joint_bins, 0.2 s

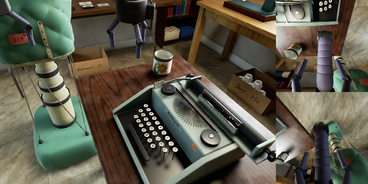R joints -20 34 10 101 -27 45 41, 495 -21 1014, 0 0 -100, 0 -100 0, 102. L joints 12 30 13 91 -28 45 35, 544 302 977, 0 0 -100, 46 -89 0, 102. Torso joints 291. Camera 1026 102 1251, -68 32 -65, 41 91 2

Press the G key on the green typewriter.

128 128 128 128 128 128 128 255 122 143 127 110 129 134 156 255 128
